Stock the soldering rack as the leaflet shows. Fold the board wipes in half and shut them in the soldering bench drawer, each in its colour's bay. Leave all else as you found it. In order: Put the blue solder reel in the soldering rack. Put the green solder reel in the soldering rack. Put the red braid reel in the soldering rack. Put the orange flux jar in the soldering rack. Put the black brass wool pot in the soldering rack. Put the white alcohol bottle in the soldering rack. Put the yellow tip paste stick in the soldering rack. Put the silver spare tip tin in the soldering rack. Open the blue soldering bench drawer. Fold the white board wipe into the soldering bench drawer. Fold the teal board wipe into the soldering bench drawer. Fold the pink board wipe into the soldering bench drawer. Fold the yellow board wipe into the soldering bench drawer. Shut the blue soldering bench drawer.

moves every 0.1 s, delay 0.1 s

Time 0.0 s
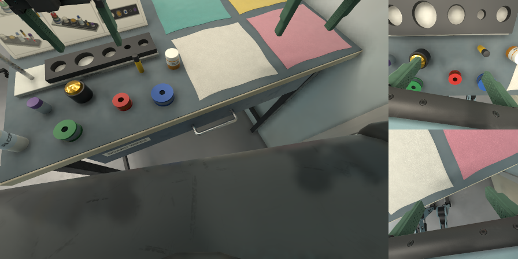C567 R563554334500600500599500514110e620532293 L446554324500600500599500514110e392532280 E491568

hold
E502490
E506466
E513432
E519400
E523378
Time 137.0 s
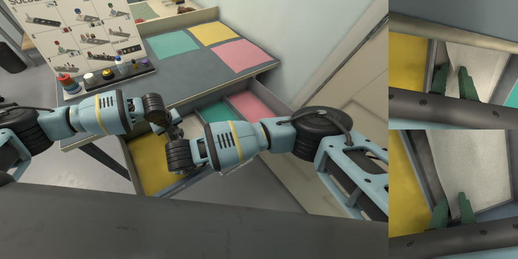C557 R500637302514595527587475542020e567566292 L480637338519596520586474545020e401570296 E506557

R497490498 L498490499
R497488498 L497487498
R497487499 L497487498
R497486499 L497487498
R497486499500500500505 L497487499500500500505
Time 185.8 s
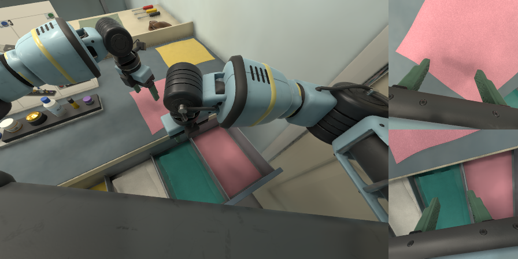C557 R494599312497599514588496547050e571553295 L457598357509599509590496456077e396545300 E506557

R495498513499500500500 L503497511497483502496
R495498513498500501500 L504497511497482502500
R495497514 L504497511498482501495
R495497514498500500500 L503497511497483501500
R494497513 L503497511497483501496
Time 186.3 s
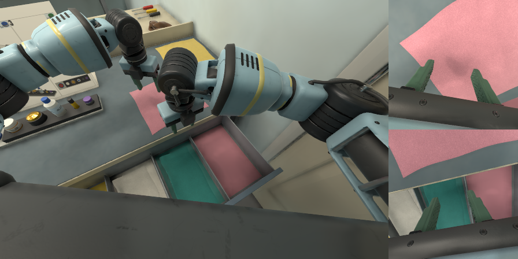C557 R491597320497600509588498548050e567551296 L459597364503600505600497491068e405544304 E506557

R494497513498500500500 L504497511497483501500
R495497513 L504498510497483501496
R495498514499500500500 L504498510498483501500
R494498516499500500503 L504499511498483501500
R491498520 L505500512499483501500
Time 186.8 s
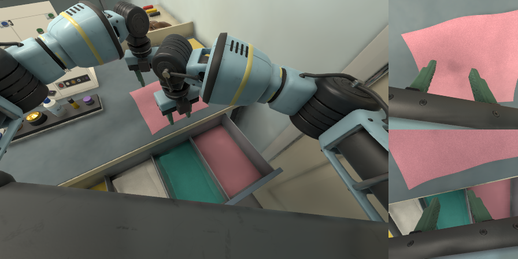C557 R489596327497600507588499548050e561549296 L461595369501600501598499520060e415543308 E506557

R489499524 L506501512499484501497
R489500522 L505501510500486500500
R492500518500500500503 L504500508501488500500e510496502
R494500513 L502500505501492500500
R496500509 L502500504500495500500
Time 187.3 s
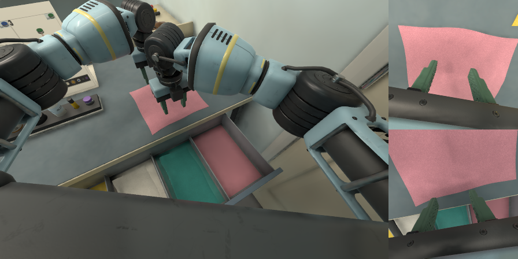C557 R484596338497600506588500548056e551547296 L464596374500600500589500545057e423542309 E506557

R498500505 L501501502
L501500501500499500503
hold
hold
L500500500500500500496
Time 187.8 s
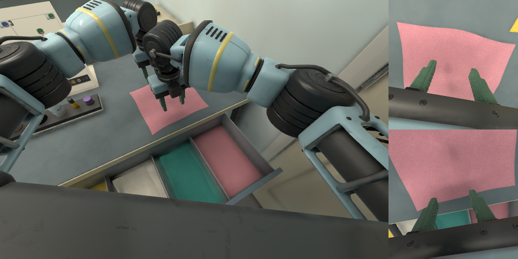C557 R483596339497600506588500548056e550546296 L464596375500600500588500548060e424543310 E506557

hold
hold
R500505502500499500500 L500505500
R501511503500498500500 L500511502500499500500
R502517505500497500500 L499517504500498500500
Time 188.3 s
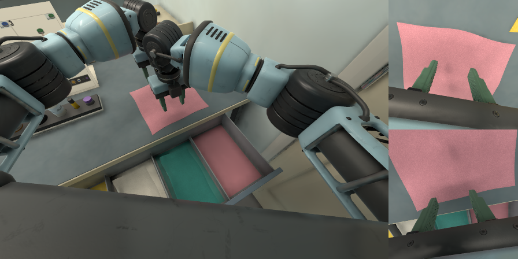C557 R483597340497600506587500549056e550548296 L464597375500600500588500548056e424544310 E506557

R503519506500497500500 L499519504500497500500
R502518506 L499519504500497500500
R501515505500498500500 L499515503500497500500
R501511503 L499511502
R501507501 L500508501
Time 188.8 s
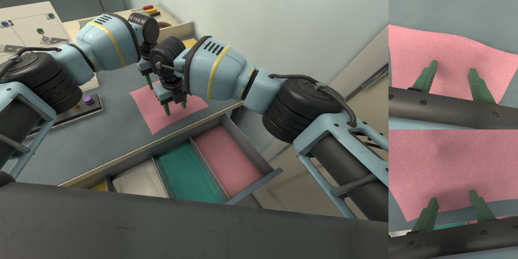C557 R484606343497600505585500553056e549551295 L463606377500600499585500553056e427548309 E506557

R501506501 L500506501
R501506501 L499506500
R500506500 L499506500
R499505500 L500505500
R500503500
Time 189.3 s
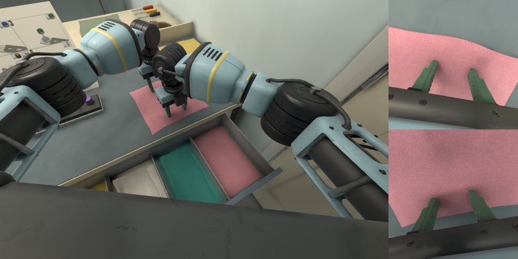C557 R485609343497600506585500553056e549553295 L463610378500600500585500553056e428549309 E506557

hold
L500504500500500500500
hold
hold
R500502500500499500494 L500503500500500500494
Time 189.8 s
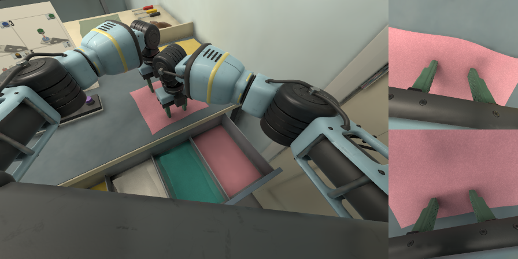C557 R485609343497600506585500553056e549553295 L463610378500600500585500553056e428549310 E506557

hold
R500502501500500500500
hold
hold
R500502500500500500494 L500504500500500500494
hold
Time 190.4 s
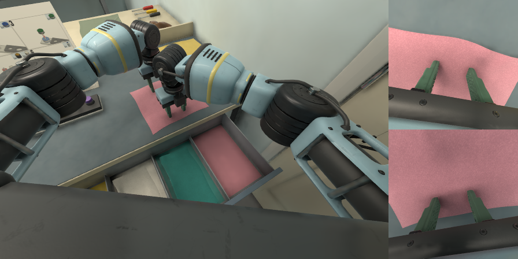C557 R484609343496600506585500553045e549553295 L463610378500600500585500553045e427549310 E506557

hold
R500502500500500500495 L500504500499500500495
hold
hold
hold
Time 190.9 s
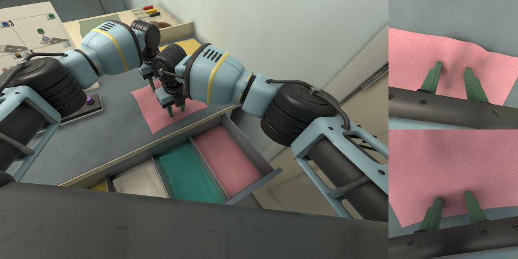C557 R484609343496600506585500553040e549553295 L463610378500600500585500553041e428549310 E506557

R501502501500500500495 L500504500500500500494
hold
hold
hold
R500502501500500500494 L500503500500500500495
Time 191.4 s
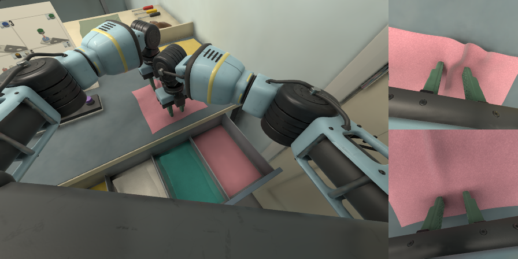C557 R484609343496600506585500553030e549553295 L463610378500600500585500553031e428550310 E506557

hold
R500502500
hold
R500502500500500500495 L500504500499500500494
hold
hold
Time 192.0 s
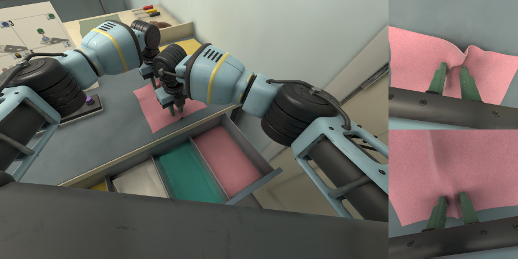C557 R484609343496600506585500553025e549553295 L463610378500600500585500553025e428549310 E506557

hold
R501502501500500500495 L500504500500500500495
hold
hold
hold
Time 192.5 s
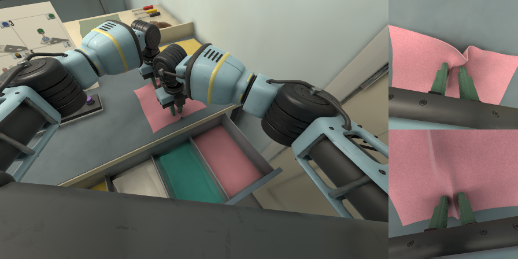C557 R484609343496600506585500553020e549553295 L463610378500600500585500553021e428550310 E506557

R500502500499500499494 L499504500500500500494
hold
R500502500500500500500
hold
R500502500500500500496 L500504500500500500495
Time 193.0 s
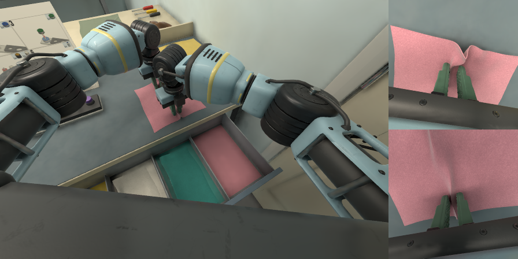C557 R484609343496600506585500553014e549553295 L463610378500600500585500553015e428550310 E506557

hold
hold
hold
R500502500500500500497 L500504500499500500496
hold
hold
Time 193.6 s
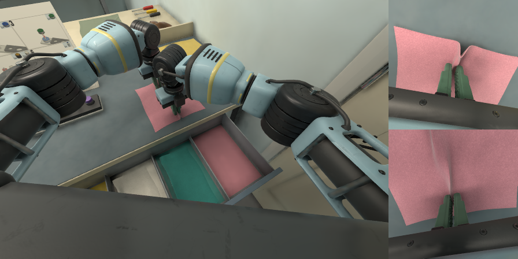C557 R484609343496600506585500553005e549553295 L463609378500600500585500552008e428549310 E506557

hold
R500502501499500500495
hold
hold
hold
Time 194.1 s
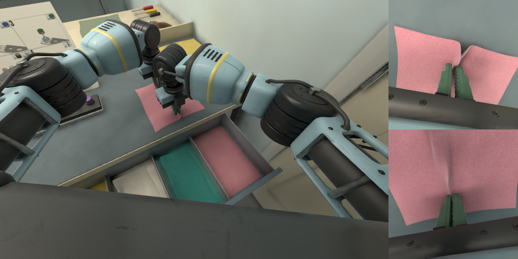C557 R484609343496600506585500553002e549553295 L463609378500600500585500553008e428549310 E506557

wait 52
R500497500501500500500 L501499500500500500500
R500491500 L501493500
R500485500501501501500 L501487501501501500500
R499482499501501501500 L500483500501501500495
R499482499501501501500 L500481500501501501500
R499483499501501501500 L500482500501501501500e497487501
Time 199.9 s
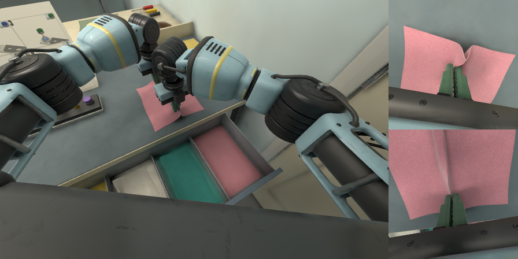C557 R484603343495600508585500552002e551549295 L463603378500600501586500552002e426546310 E506557

R500483500501501500500 L501482500
R500482500502501500500 L500482501501501500500
R499482499502501501500 L500483501501501501500
R500483500501501501500 L500483500
R500483500501501501500 L501482500501501501500
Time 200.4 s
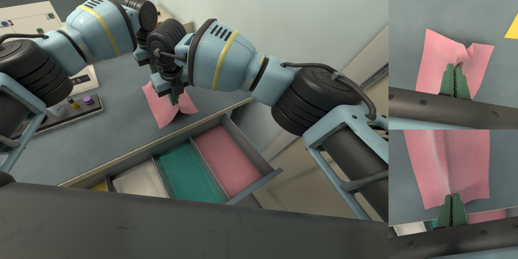C557 R484593342494599511586500551002e553545296 L464594378498600503587500550002e425540310 E506557

R499483499 L500482501
R499482499501501501500 L500483501501501500500
R499482500502501501500 L501483501
R500483500 L501482501501501501500
R500483499501501500500 L501483500501501501500
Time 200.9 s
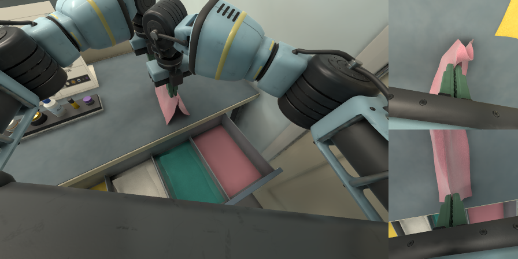C557 R483584342492599514587500549002e554540296 L464584378498600505587499549002e426536310 E506557

R500485499501501501500e499496501 L500485500
R500489500501501501500 L499488500501500501500
R500495500 L500494500
R500498500
hold
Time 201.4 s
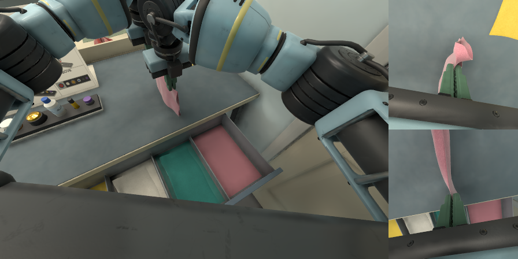C557 R483578342492598515588500548002e554538296 L464578378497600506588500548002e426533310 E506557

hold
hold
hold
hold
hold
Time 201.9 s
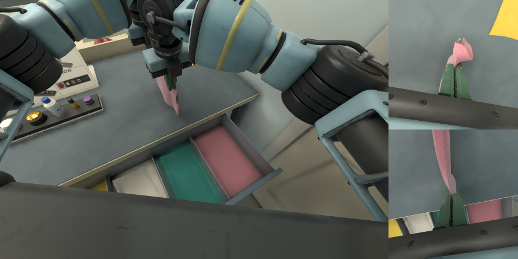C557 R483578342492598515588500548002e554538296 L464578378497600506588500548002e426533310 E506557

hold
hold
hold
hold
hold
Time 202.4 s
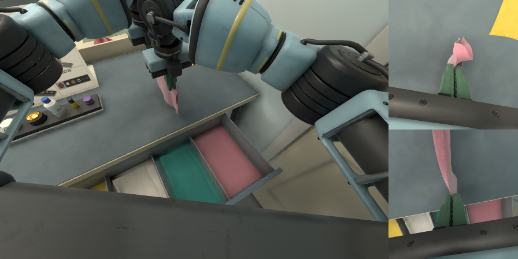C557 R483578342492598515588500548002e554538296 L464578378497600506588500548002e426533310 E506557

hold
hold
hold
hold
hold
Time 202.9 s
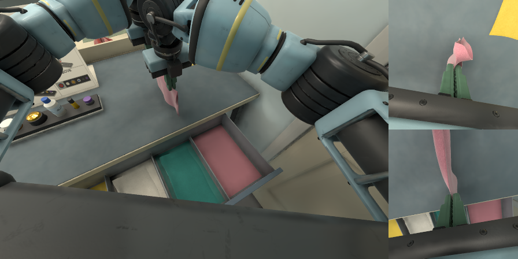C557 R483578342492599515588500548002e554538296 L464578378497600506588500548002e426533310 E506557

B495498498
B485492493
B472485487
B461479481
B452474477
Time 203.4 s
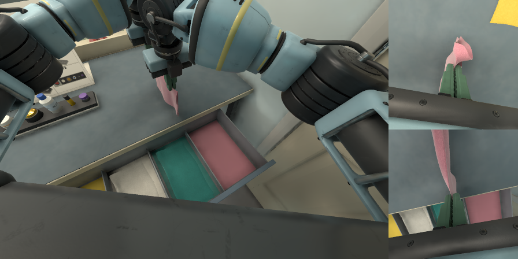C557 R483578342492599515588500548002e554538296 L464578378497600506588500548002e426533309 E506557

B448472475
B448472475
B452474476
B459478480
B469484485
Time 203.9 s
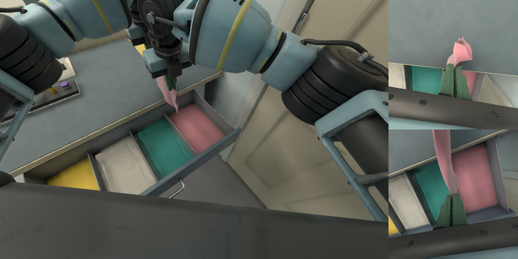C556 R483578342491598515588500548002e553538297 L464578378496600506588500548002e425534310 E506557

B481490491
L498502503
hold
hold
hold
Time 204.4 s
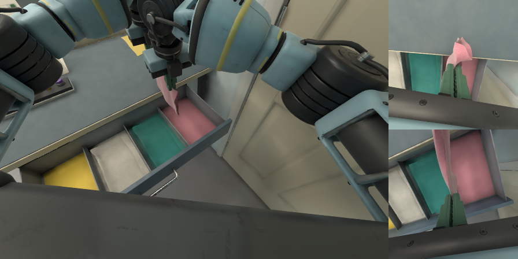C557 R483578342492599515588500548002e554538296 L464578378497600506588500548002e426533309 E506557

hold
hold
hold
hold
hold
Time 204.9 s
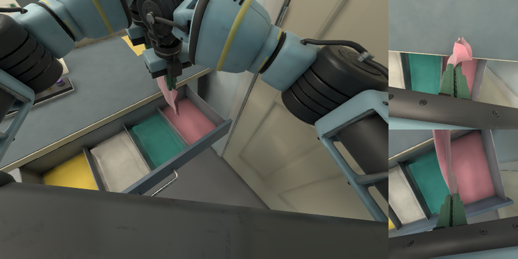C557 R483578342492599515588500548002e554538296 L464578378497600506588500548002e426533310 E506557

hold
hold
L500500500
hold
R502500500500500499500 L502500500
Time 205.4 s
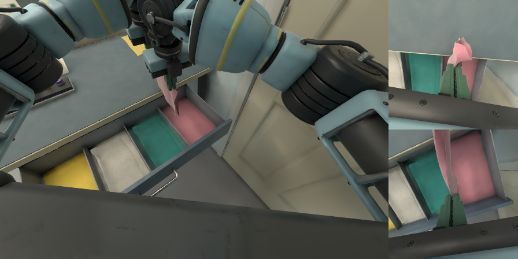C557 R483578342492598515588500548002e554538296 L464578378497600506588500548002e426533310 E506557

R508500501501500498500 L507500501501499498500
R516500502502499497500 L514500501503499496500
R524500503504499495500 L521500502504499495500
R529499504504499493500 L525500502505498494500
R532499505504498492500 L528500502505497493500
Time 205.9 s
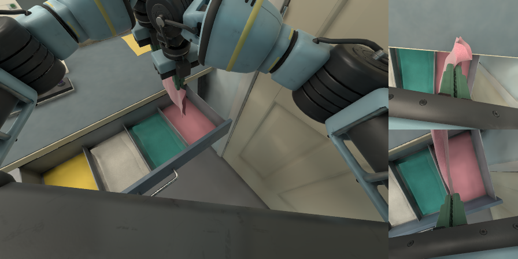C557 R493578343499598520587491549002e561537297 L473578379503599511586491550002e427535310 E506557

R533499506505498492500 L528499503506497492500
R533500506505499492500 L529499503506498492500
R534500505505499492500 L529499502506498492500
R534500505505498492500 L530500502506498492500e504502501
R533500506505498492500 L529501503506497492500
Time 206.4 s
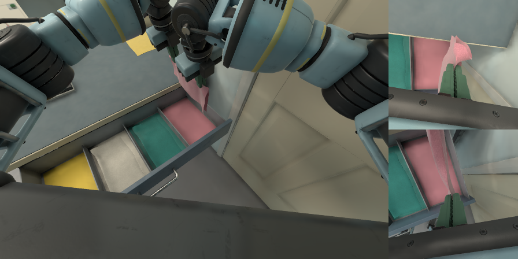C557 R513578347513594530582472551002e573535296 L490578380518596523581472552002e429537310 E506557

R532502506505498492500 L528503505506497492500
R530507507505499491500 L527507506506498492500
R526512509505500491500 L524511508506500492500
R521516510506501492500 L520516509506500492500
R518518511506502493500 L517519510506500492500
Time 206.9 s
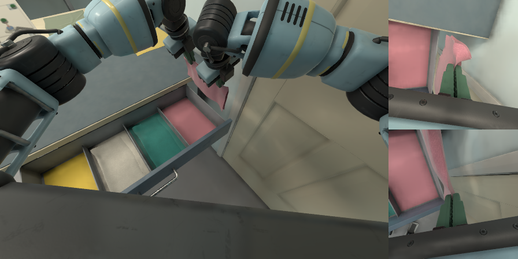C557 R526582350526589538576457548002e581535295 L502582383530590532575457551002e433543310 E506557

R515520510505502494500 L514521510505501493500
R512522509504501495500 L511522509504501494500
R508523506503500496500 L508523507503500496500
R504523503 L504523503502500498500
R501523501 L501522501
